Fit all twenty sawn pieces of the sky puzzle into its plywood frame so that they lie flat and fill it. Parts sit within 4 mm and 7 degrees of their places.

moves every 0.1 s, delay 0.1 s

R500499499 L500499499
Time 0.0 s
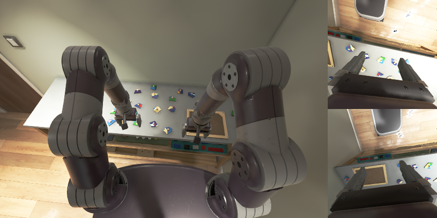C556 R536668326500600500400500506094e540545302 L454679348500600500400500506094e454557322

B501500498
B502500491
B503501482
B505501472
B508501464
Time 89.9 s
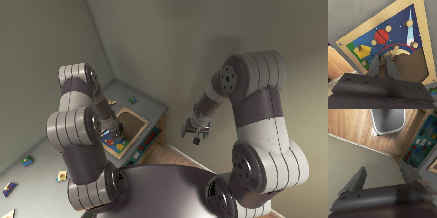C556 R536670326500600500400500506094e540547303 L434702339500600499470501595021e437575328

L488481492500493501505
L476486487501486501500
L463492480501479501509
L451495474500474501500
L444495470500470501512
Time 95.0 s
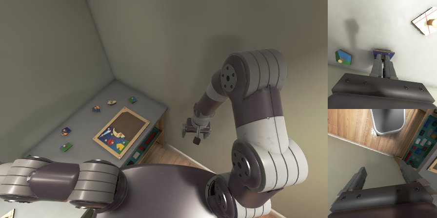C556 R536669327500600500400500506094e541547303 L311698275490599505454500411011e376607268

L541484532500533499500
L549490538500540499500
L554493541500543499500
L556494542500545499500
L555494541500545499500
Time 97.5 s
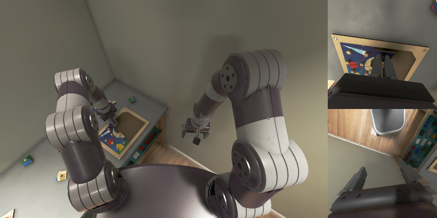C556 R536669326500600500400500506094e540546302 L423698361509599493559500580011e431582330

hold
hold
hold
L501501499
hold
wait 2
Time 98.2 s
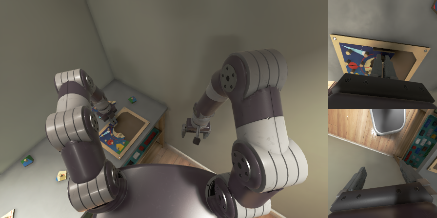C556 R536669326500600500400500506094e540546303 L423699361509599493559500580011e431583330

L500500499
L501501500500501500500
L501502500
L500502499
L500502499
L501502499
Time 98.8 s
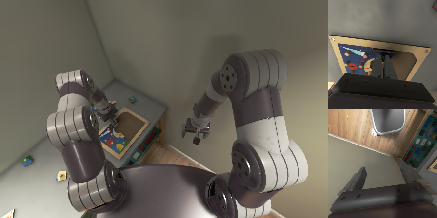C556 R536669326500600500400500506094e540546303 L423700361509599493560500580011e430584330

L501502499
L500502499
L499502499
L499502499
L499502498
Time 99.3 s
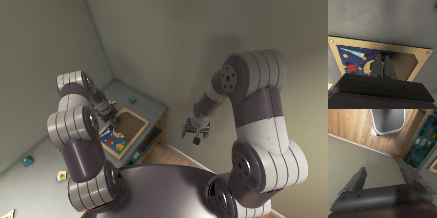C556 R536669326500600500400500506094e540546303 L422702361509599493560500580011e430586331

L499502498
L500501499
L500502499
hold
hold
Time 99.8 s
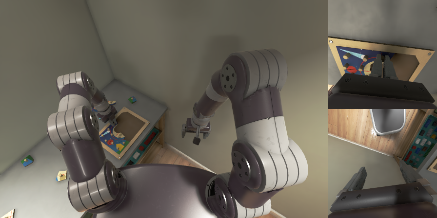C556 R536669326500600500400500506094e540546303 L422702361509599493560500580011e429586331

hold
hold
L500499499500500500514
L500499499500500500510
hold
hold
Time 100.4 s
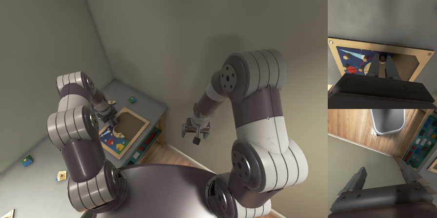C556 R536669326500600500400500506094e540546303 L422702361509599493560500580021e430586331

L501497499
L501496499
L500491498500499500500
L497483495500498500500
L491481487500494500505
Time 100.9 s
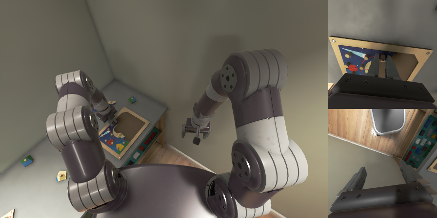C556 R536669326500600500400500506094e540546302 L421699360509599493559500581021e429583329

L483487476499488500500
L474493466499482500509
L466495459499476501500
L461495453498474501512
L460494450498473500500
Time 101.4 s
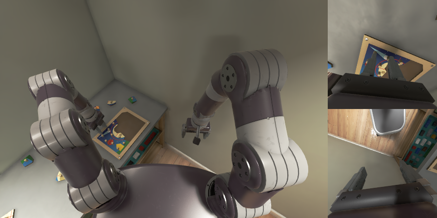C556 R536669326500600500400500506094e540546303 L406694342511599496527501596046e418575318

L459494448498472501512
L459494448497472501500
L458495448497471501500
L458496448498472502500
L458497448498472502500
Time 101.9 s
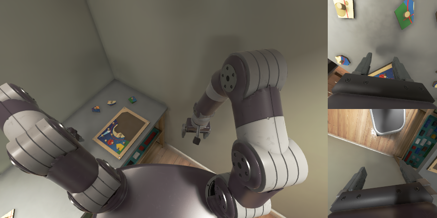C556 R536669327500600500400500506094e541547303 L384692315512599499475504597058e402572299

L459497448497472502500
L459499449497472502500
L459501449497472503500
L458503448498472503500
L457503447498472503500
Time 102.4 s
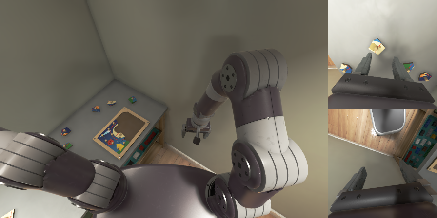C556 R536669327500600500400500506094e541547303 L361692288509600502429505571058e390575279

L456503447497472503500
L456503447497472503500
L458504448498472503500
L458504448498472503500
L460503451497474503500
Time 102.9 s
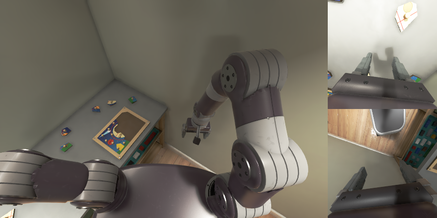C556 R536669327500600500400500506094e541547303 L341694263505600502405504531058e384582264

L464502456497476503500
L471503465498481503500
L479505474499486503500
L486506483499491502500
L492506490499495502500
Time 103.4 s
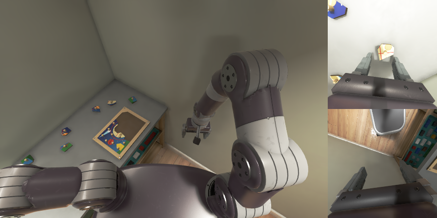C556 R536669327500600500400500506094e541547303 L325696244501600501400501495058e379596253

L497504496
L500501499499499501500
hold
hold
hold
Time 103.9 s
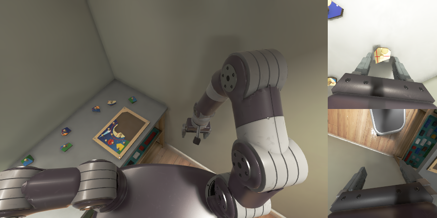C556 R536669327500600500400500506094e541547303 L324698242500600500400500492058e378599252

hold
hold
L500499501
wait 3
L502500500500500500490
L502502500
L502504501500500500480
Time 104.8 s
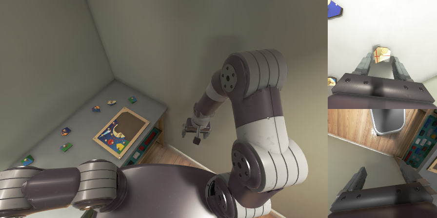C556 R536669327500600500400500506094e541547303 L324698242500600500400500492058e378599252

L501505501
L501505500500500500491
L501504499
L502504500
L501505500
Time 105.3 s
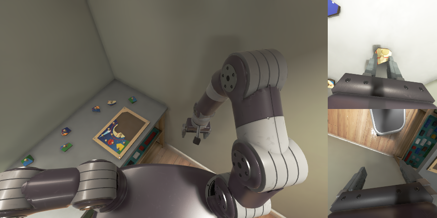C556 R536669327500600500400500506094e541547303 L324701242500600500400500492030e378602252

L501505500
hold
L501500500
L501499500500500501470
hold
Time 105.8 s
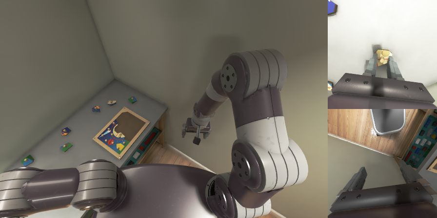C556 R536669327500600500400500506094e541547303 L324703243500600500400500492030e378604252

L501499500
hold
hold
hold
L501496501
L503491502
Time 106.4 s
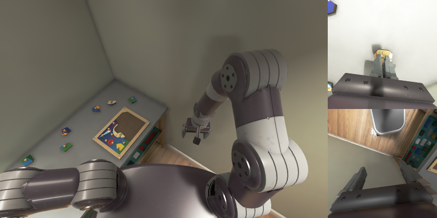C556 R536669327500600500400500506094e541547303 L324704243500600500400500492011e378603252

L508483507500502500500
L514477513500504499500
L524478524500506499500
L534483534501507499500
L541489541501509499500
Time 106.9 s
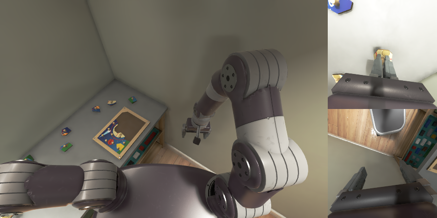C556 R536669327500600500400500506094e541547304 L331695251499600499400499499011e380590255

L546493545500511499500
L547495547500511499500
L547495547501511499500
L547494546501511499500
L547494546501511499500
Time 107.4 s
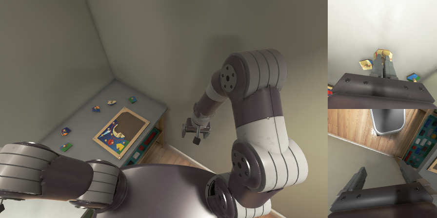C556 R536669327500600500400500506094e541547303 L355691275499600500402499518011e389575270

L547496547501511499500
L547497548501511499500
L547498548501511499500
L546499547501511500500
L547501547501512500500
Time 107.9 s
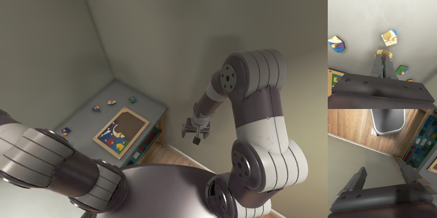C556 R536669327500600500400500506094e540547303 L380690300499600500407499538011e400567288

L548502546501511499500
L548504546501511499500
L548504547501511499500
L548504548501511499500
L547504548501511499500
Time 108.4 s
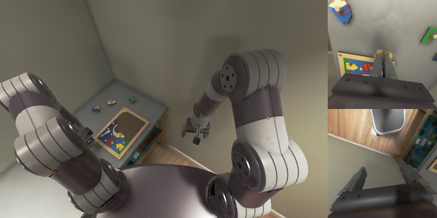C556 R536669327500600500400500506094e540547303 L407692328499600500418499558011e420568311

L546504547501511499500
L545503544501511499500
L540503538501509499500
L533504532501507499500
L523507523501505499500
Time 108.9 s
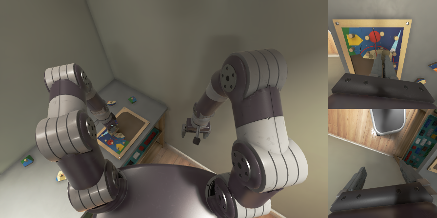C556 R536669326500600500400500506094e540546303 L428694349499600500430499571011e436573324

L515510515501504499500
L508509507
L503505502
L501502499
hold
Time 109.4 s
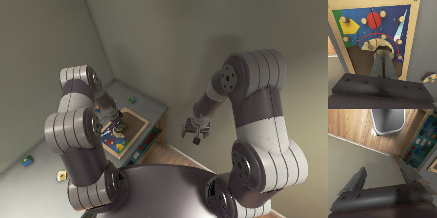C556 R536669326500600500400500506094e540546303 L432698354500600500432499574011e439577327

hold
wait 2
L500501500
hold
L500500499
hold
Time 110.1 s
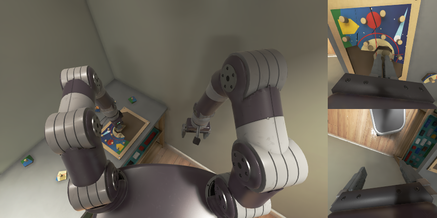C556 R536669326500600500400500506094e540546303 L432699354500600500432499574011e439577327

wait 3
L500501498
L500502498
L500502498
L500502498
L500502498
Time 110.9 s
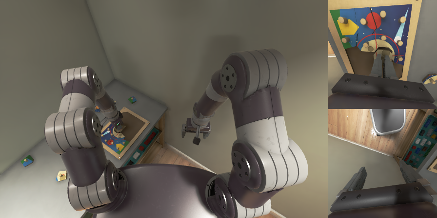C556 R536669326500600500400500506094e540546303 L432700353500600500432499574011e438578328

L500502499
L499502498
L499502498
L498501498
L499501498
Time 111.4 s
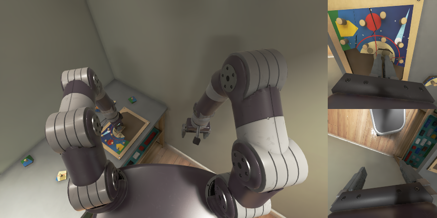C556 R536669326500600500400500506094e540546303 L431702353500600500432499574011e438579328

L500502498
L500502499
L500502499
hold
hold
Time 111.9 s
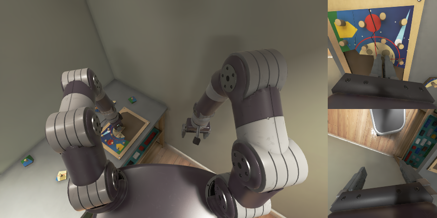C556 R536669327500600500400500506094e540546303 L431703353500600500432499574011e437580328

hold
hold
L500499499500500500514
L500499499500500500510
hold
hold
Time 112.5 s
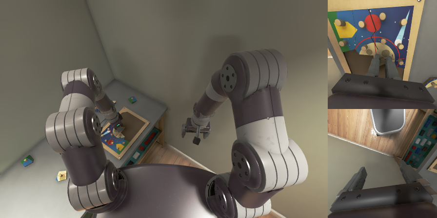C556 R536669326500600500400500506094e540546303 L431703352500600500432500574021e437580328

hold
L501497499
L499491499
L497483498
L490481495500497500500
L479484492500493500500
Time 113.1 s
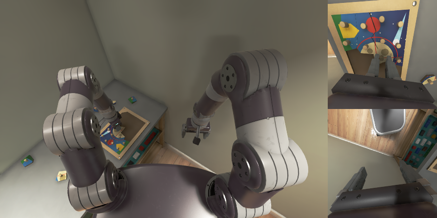C556 R536669326500600500400500506094e540546303 L430698352500600501432499573021e437577327

L466489487500490500511
L455492482500486500500
L447493480499483500515
L442493478499482501500
L441495476500482501512
